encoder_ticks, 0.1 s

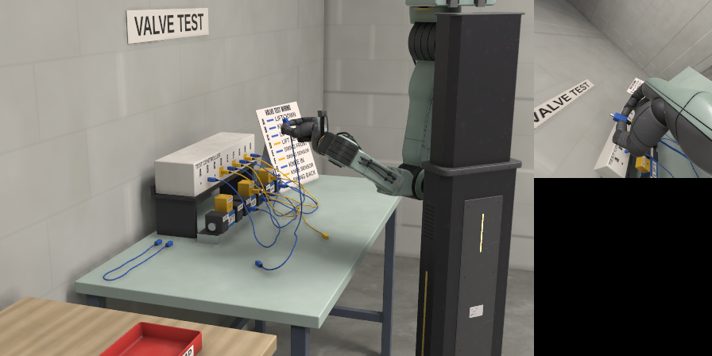R joints -108 4 116 -101 -102 143, 215 408 392, 78 63 -1, 62 -77 11, 1, tips 24 41 129, 25 68 131, 8 54 76, -14 52 67. Torso joints 733. Base. Camera -1644 1250 748, 89 -38 -24, -39 -92 -1
814,2088,3373,895,882,3673,1,24,41,129,25,68,131,8,54,76,-14,52,67,733,0,0,2048

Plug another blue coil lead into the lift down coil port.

864,2064,3383,1012,872,3645,0,26,60,119,28,50,119,8,54,76,-14,52,68,733,0,0,2048
